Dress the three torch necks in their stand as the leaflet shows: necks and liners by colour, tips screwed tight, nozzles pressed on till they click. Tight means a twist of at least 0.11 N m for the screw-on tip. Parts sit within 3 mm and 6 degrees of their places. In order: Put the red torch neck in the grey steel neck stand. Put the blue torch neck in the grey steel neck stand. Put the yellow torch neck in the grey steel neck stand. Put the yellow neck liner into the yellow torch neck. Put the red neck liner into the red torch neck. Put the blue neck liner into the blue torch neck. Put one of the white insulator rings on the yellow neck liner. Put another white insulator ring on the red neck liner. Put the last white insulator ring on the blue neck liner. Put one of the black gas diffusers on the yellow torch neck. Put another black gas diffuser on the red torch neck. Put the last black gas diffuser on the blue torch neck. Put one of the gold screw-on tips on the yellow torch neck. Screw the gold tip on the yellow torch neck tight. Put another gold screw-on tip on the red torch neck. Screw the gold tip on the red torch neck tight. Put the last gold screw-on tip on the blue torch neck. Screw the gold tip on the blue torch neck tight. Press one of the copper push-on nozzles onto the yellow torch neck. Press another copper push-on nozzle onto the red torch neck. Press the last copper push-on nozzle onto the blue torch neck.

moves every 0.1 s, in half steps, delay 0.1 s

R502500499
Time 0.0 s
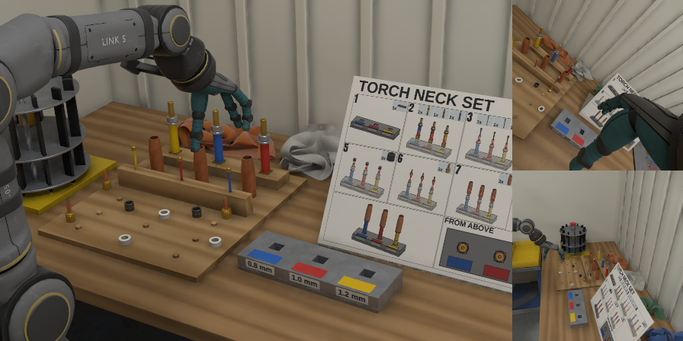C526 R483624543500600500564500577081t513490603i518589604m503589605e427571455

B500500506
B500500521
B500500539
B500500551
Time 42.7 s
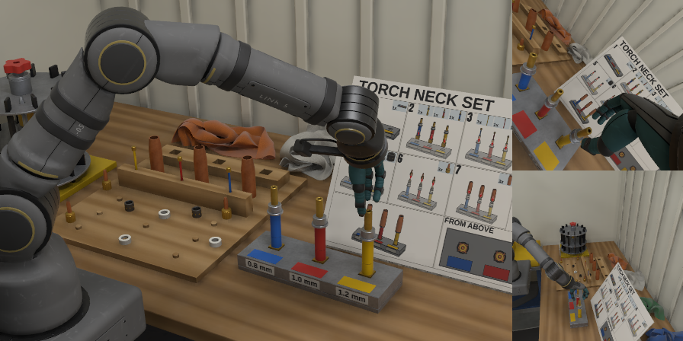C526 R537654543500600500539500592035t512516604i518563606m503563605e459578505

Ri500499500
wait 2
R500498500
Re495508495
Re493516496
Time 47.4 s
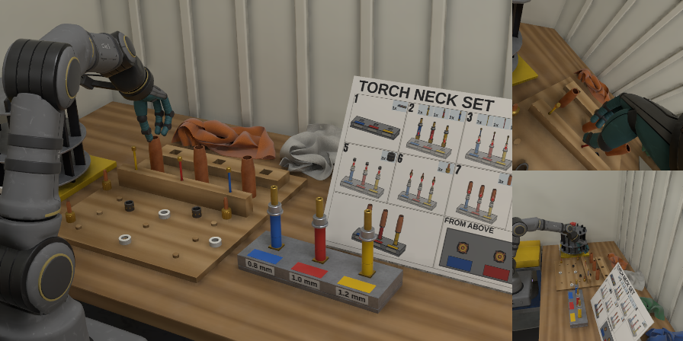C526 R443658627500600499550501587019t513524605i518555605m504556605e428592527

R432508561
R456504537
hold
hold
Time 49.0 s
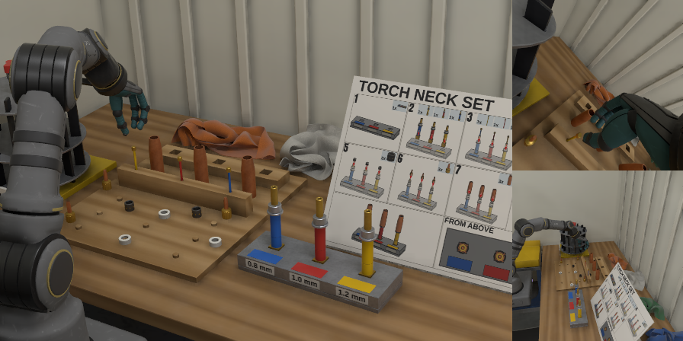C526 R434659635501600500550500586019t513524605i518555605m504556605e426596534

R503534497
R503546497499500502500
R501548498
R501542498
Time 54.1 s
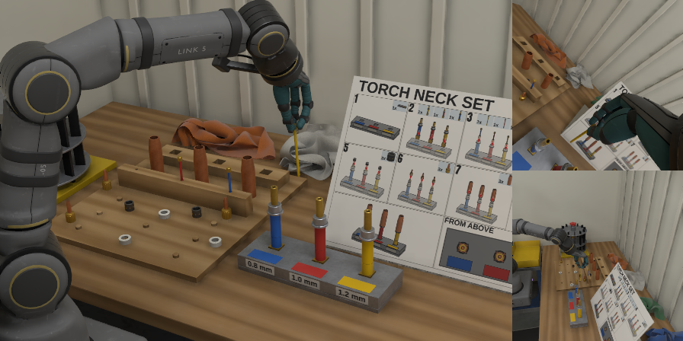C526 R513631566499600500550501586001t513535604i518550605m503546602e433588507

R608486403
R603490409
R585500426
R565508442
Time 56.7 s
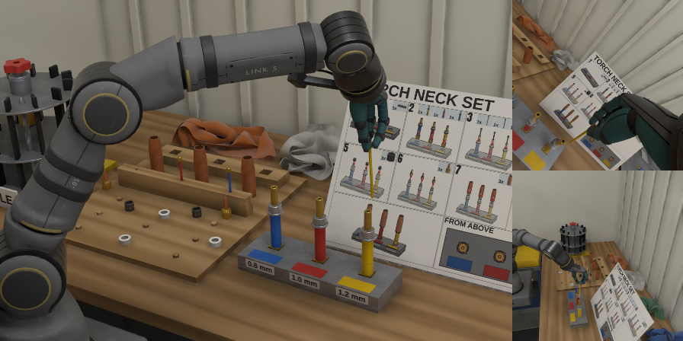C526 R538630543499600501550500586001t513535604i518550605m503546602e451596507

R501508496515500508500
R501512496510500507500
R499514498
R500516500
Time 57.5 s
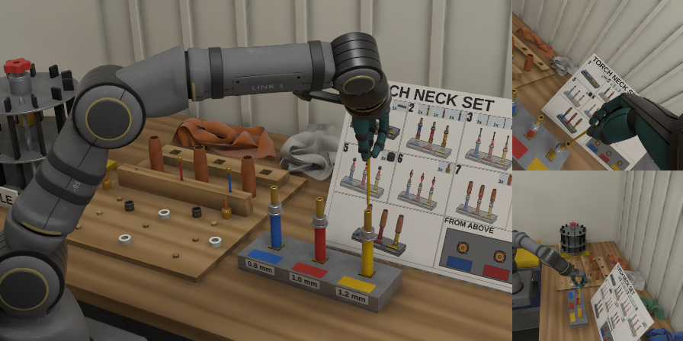C526 R538634543494599509550495586001t513535604i518550605m503546602e453596505

R501512502
R501512502
R500510500
R500510500
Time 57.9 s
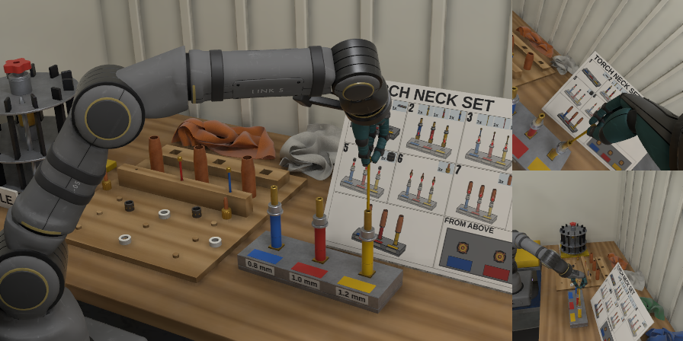C526 R538636543494599509550495586001t513535604i518550605m503546602e453596505

R500508500
R501510502
R501510502
R501510502
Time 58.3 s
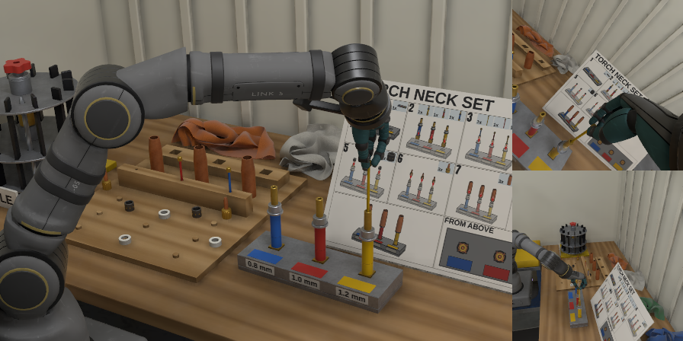C526 R538638543494599509550495586001t513535604i518550605m503546602e452596505

R500508500
hold
hold
hold
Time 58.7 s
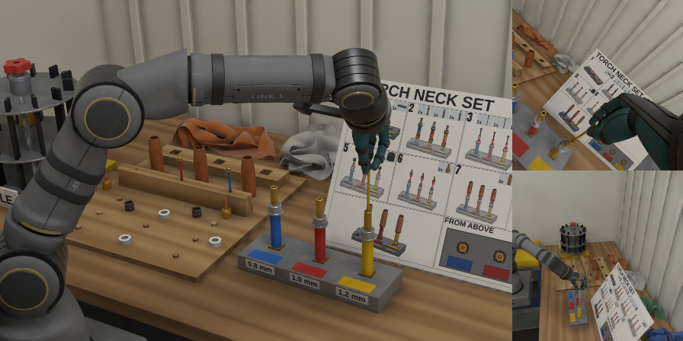C526 R538639543494599509550495586001t513535604i518550605m503546602e452596505

R501500502
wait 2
R501510502
R500522500
R500540500
R500554500
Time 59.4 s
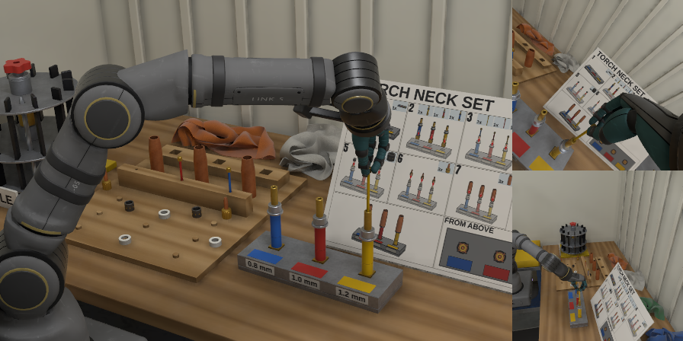C526 R538641543494599509550495586001t513535604i518550605m503546602e452596505

R500564500
R500566500
R501560502
R501550502
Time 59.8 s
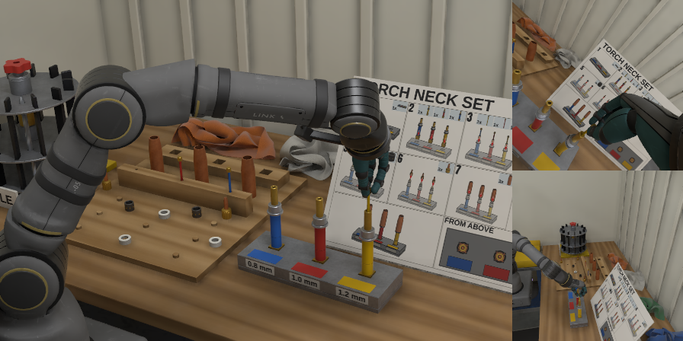C526 R538651543493599509550495586001t513535604i518550605m503546602e453596505

R501536502
R500526500
hold
hold
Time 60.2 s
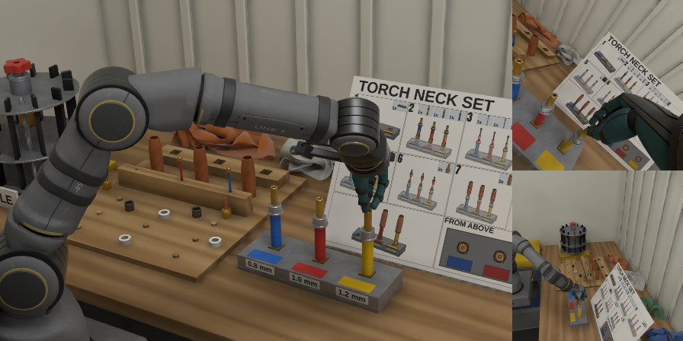C526 R538656543494599509550495586001t513535604i518550605m503546602e454597505

hold
hold
Rt500503499m500499500
R501496502t500501500i500499500
R497484505t500499500i500501500m500501500
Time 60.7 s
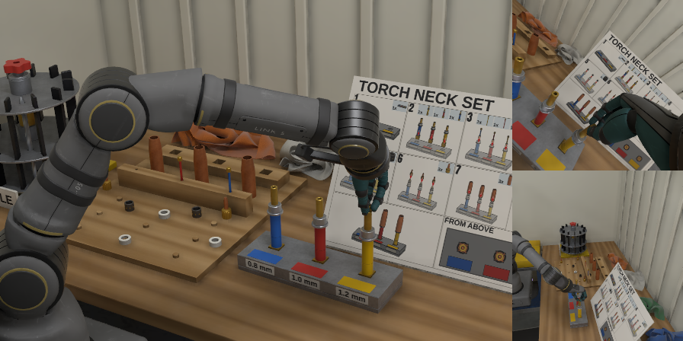C526 R538656543494599509550495586001t513534604i518550605m503547603e454597505

R489472511t500499500i500502500
R464468535t500498500i500502500m500503500
R436472561499500498500t500497500i500503500m500503500
R412484587t500493500i500505500m500507501
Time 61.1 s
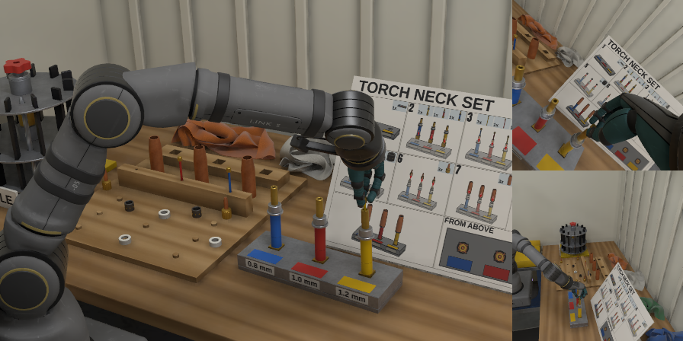C526 R535653545494599509550495586006t512532604i518552605m503549603e452596505

R397492601498500499500t500492500i500503500m500507502
R389500610498500499500t500493500m500505502
R388504612496500499500m500502501
R386508611495500497500m500500501
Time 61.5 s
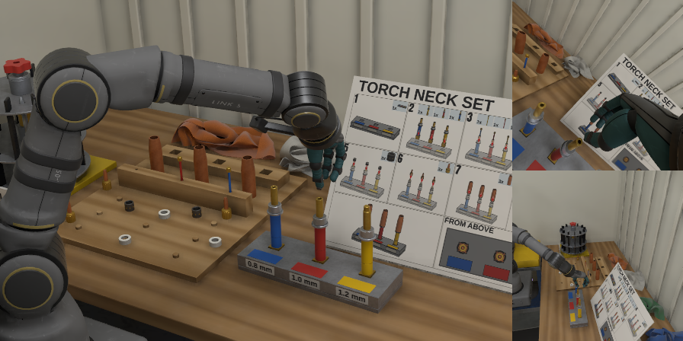C526 R518652562495600508551496586019t512524604i518555605m503556605e438590508

R386508611495498497500
R386510611495500497500i499500500
R386510613495498497500
R386512613495500497500
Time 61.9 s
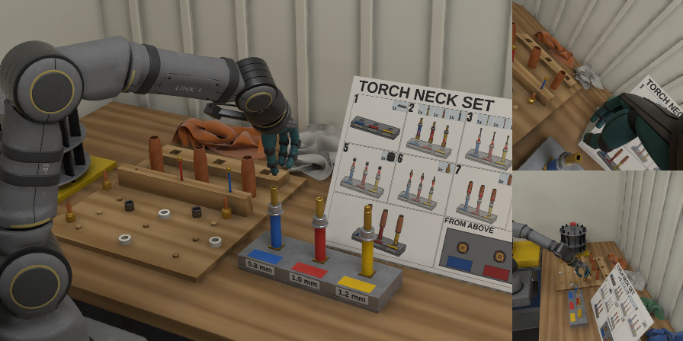C526 R501653579496600505550498586019t512524604i518555605m503555605e430588508

R386512613495500497500
R386514613495500497500
R386512613497500497500
R388514612497500497500
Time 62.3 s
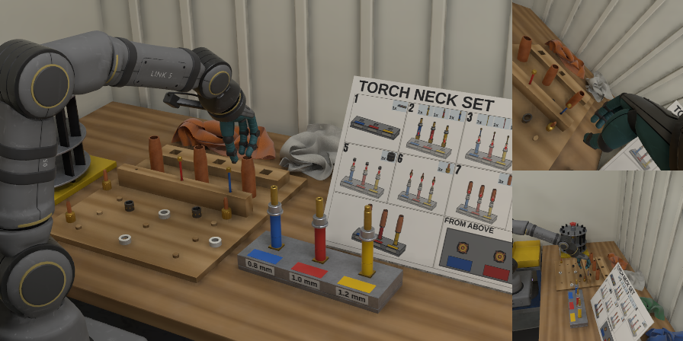C526 R483655596498600502550499586019t512524604i517555605m503555605e428588511

R387514610497500497500
R389514608
R394512604
R410510587
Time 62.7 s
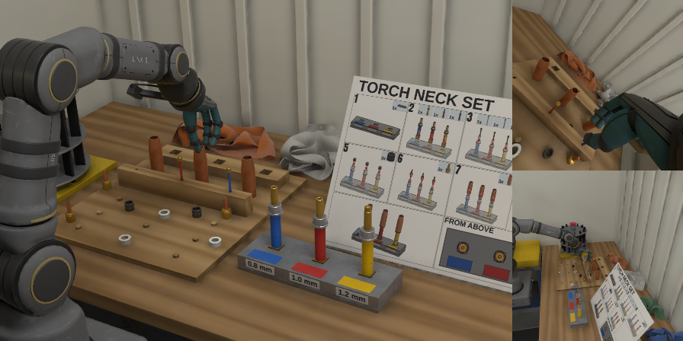C526 R466658612500600500550500587019t512524604i517555605m503555605e428589518

R432508569500500500500
R457506541
hold
hold
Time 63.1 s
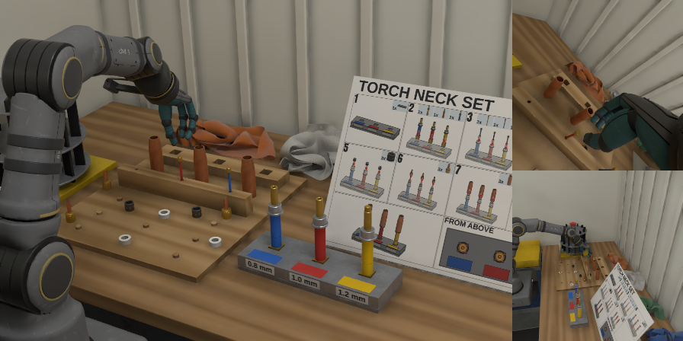C526 R457659621500600500550500586019t512524604i517555605m503555605e428591524

R499500502
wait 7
R503500497
hold
hold
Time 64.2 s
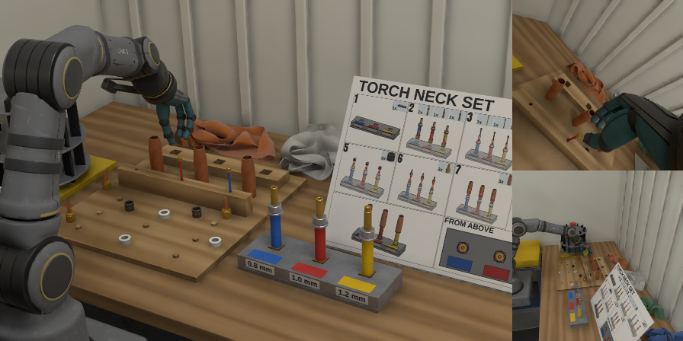C526 R457659621500600500550500587019t512524604i517555605m503555605e428591524

R502498499
hold
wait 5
R502518499
R500536500
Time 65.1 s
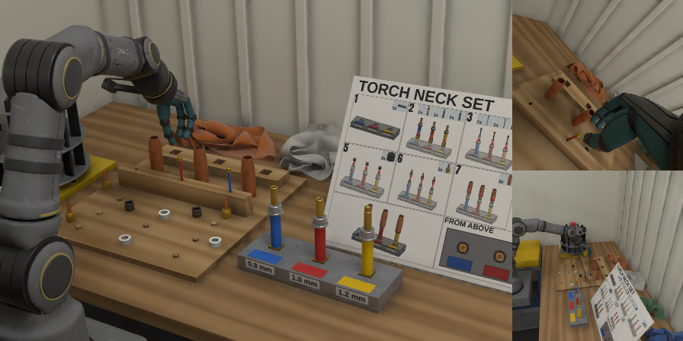C526 R457659621500600500550500587019t512524604i517555605m503555605e428591524

R500548500
R500550500499500498500e510508512
R502542499
R501536498
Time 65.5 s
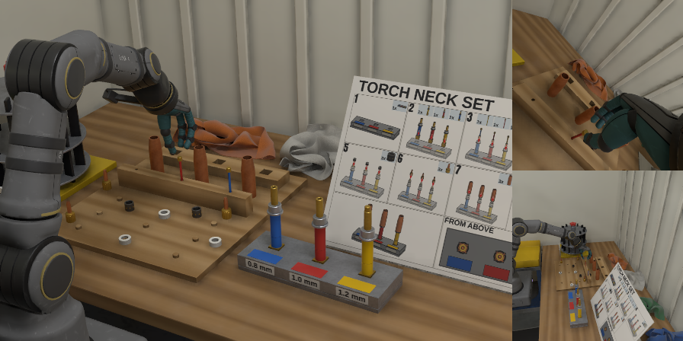C526 R457665621500600500550500587019t512524604i517555605m503555605e429592526

R500524500
hold
R502504499
hold
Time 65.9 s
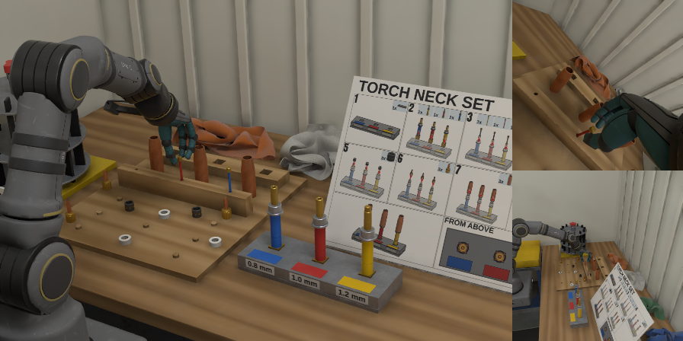C526 R457669621501600500550500586019t512524604i517555605m503555605e430593526

hold
Rt500502500i501498500m500497499
hold
Ri501498500m500497499
Rt500502500i500498499m500497499
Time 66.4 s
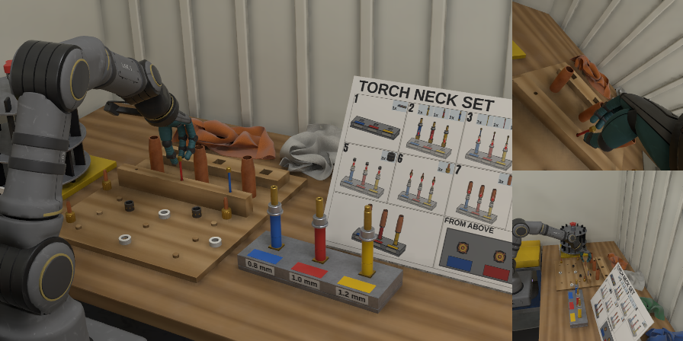C526 R457669621501600500550500587015t513525604i518554605m503553604e430593526

Rt500502500i500497499
Rt500502500m500498499
Rt500502500m500498500
Rt500502500i500498500m500498500
Rt500502500m500498500
Rt500502500m500497499
Rt500503500i500498500
Rm500497499
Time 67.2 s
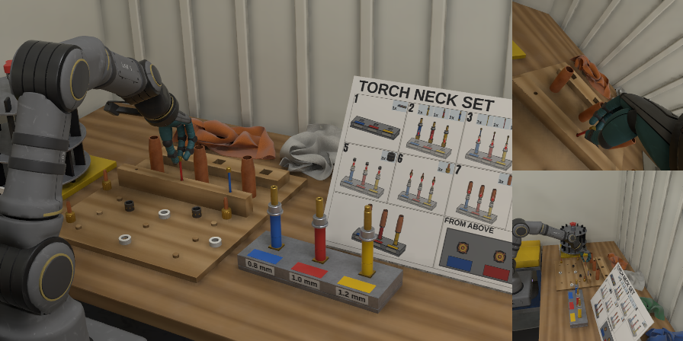C526 R457669621501600500550500587007t513529604i518549605m503548603e430593526

Rt501503499i500498499
Rt501504499i500497499m500498499
Rt500504499m500498499
Rt499503500i499498500m501497499
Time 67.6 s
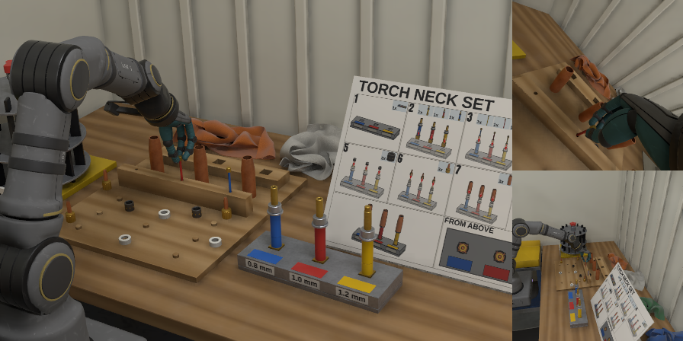C526 R457669621501600500550500587003t513531604i518548604m503546603e430593526

hold
hold
Ri500497499
Rt500503499
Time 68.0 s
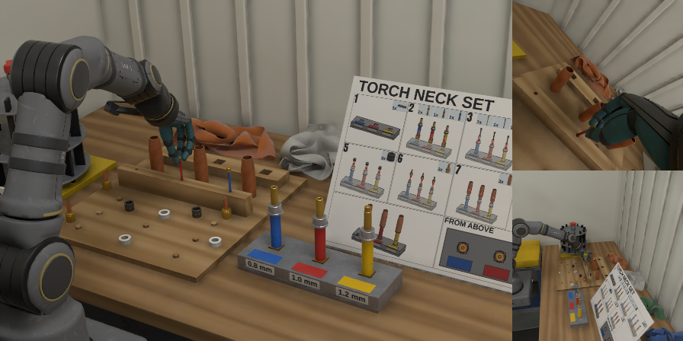C526 R457669621501600500550500587003t513531605i518548605m504545603e430593526

hold
hold
R502484499
R502464499
R502432499
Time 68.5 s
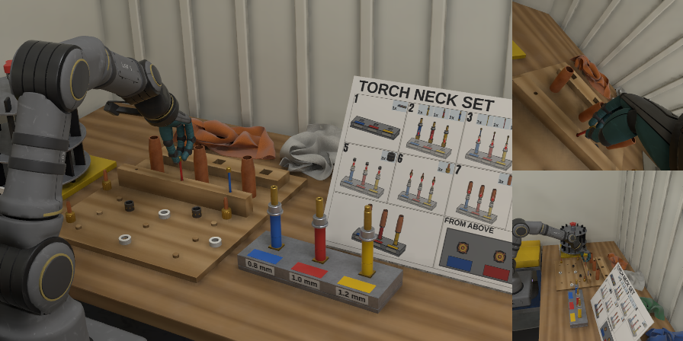C526 R457668621501600500550500587002t513531605i518547604m504545603e430592526

R509408493
R531404469
R556412441
R578430416
